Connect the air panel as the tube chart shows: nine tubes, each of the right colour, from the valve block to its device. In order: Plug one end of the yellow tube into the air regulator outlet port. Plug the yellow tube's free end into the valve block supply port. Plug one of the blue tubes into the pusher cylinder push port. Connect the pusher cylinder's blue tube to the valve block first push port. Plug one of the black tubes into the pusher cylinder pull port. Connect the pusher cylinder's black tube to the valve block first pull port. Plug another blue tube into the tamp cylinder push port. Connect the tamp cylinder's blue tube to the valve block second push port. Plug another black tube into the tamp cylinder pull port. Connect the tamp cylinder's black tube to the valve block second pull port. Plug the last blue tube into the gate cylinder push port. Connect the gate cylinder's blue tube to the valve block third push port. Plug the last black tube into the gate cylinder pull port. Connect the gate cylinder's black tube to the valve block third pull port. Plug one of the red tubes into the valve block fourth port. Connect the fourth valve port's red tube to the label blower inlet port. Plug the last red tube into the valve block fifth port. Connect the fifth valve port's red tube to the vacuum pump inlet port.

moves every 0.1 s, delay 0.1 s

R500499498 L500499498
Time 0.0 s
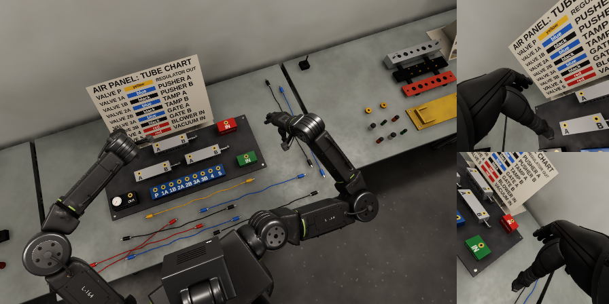C570 R539743358500600500440500580081t513490603i518589604m503590605r489590602l476588586e598733290 L414732342500600500560500420081t513510603i518411604m503410605r489410602l476412586e394680254

Lm500501500
Li498500500m500516499r500509501l500502501
Li497500500m500537488r500536496l502520506
Li496500500m501548468r502554473l505545497
Li497500500m502537463r502546457l506552474
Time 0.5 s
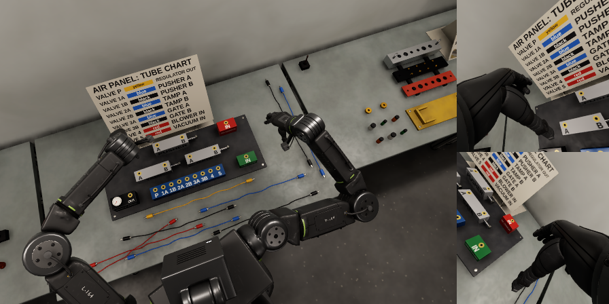C570 R540743358500600500440500580081t513490603i518589604m503590605r489590602l476588586e598733290 L414732342500600500560500420069t513510603i515411604m504446594r489444598l478432591e394680254

Li498500500m502518472r502522461l504535460
Lr501504479
Lm500502494l500501486
Lm500500496r500500498l501500498
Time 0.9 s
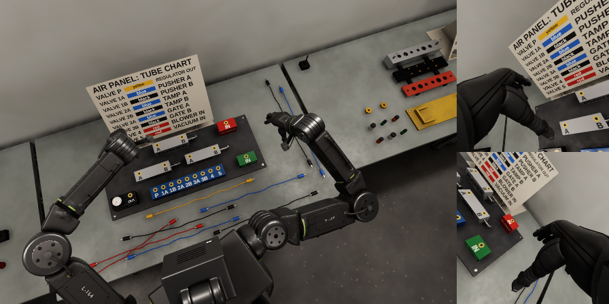C570 R540743358500600500440500580081t513490603i518589604m503590605r489590602l476588586e598733290 L414732342500600500560500420060t513511603i513411604m505464566r492467559l482468552e394679254

Rm500499500 Lr500500496l500500498
Ri498500500m500484499r500491501l500498501 Lm500499498r500499497
Ri496500500m500463488r500464495l502480506 Lr500500498
Ri496500500m501452468r502446473l505455497
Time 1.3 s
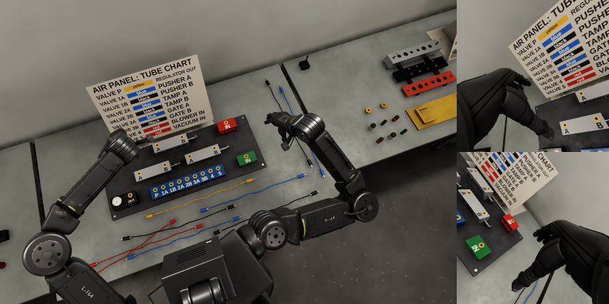C570 R540743358500600500440500580081t513490603i517589604m503581605r489585603l476586587e598733290 L414732342500600500560500420061t513511603i513411604m505463563r492466556l482468551e394680254

Ri497500500m502463463r502455456l506448474
Rm502482472l504465460
hold
Rm500498494l500499486
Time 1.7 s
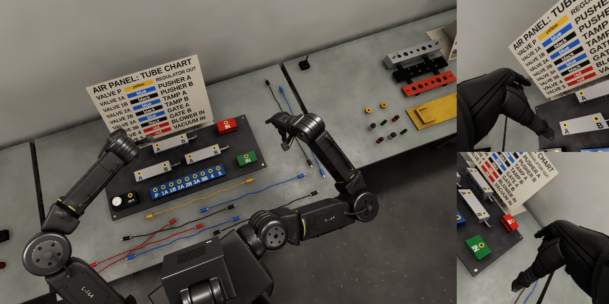C570 R540743358500600500440500580061t513489603i513589604m505536567r491533560l482532555e598733290 L414732342500600500560500420061t513511603i513411604m505463562r492466556l482468550e394680254

Rm500500495r500500495l500501495 Li500501500
R500497499t500506501i500495501 L500497499t500494501i500506501
R499493499t500511501i500489501e501494502 L500493498t500489501i500511501
R499492499t500512501i500488501e501493502 L500492498t500488501i500514501
